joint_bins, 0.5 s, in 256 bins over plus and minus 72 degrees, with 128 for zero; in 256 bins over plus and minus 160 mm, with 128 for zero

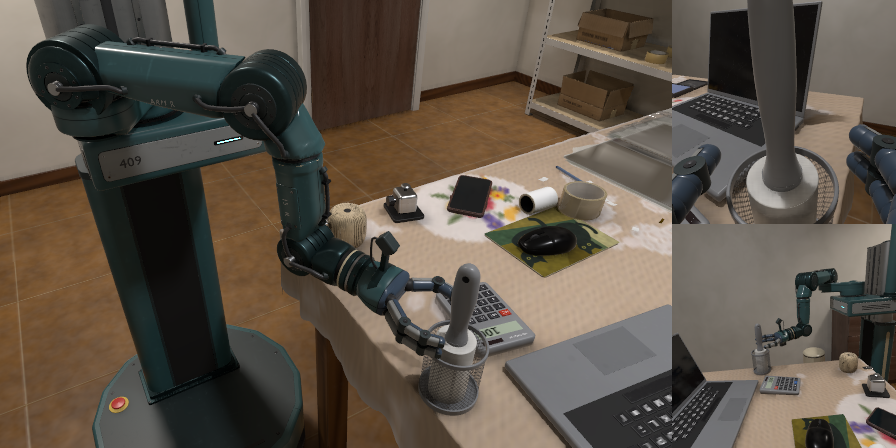R joints 31 -81 85 92 24 -82 89, 569 242 130, 90 43 -10, 44 -90 0, 80, tips 0 -47 122, 10 47 123, -10 47 123. Torso joints 731. Camera 898 -113 596, -72 41 -56, 50 87 0

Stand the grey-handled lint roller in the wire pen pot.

135 113 92 172 135 146 131 192 128 128 128 128 128 128 128 128 128 128
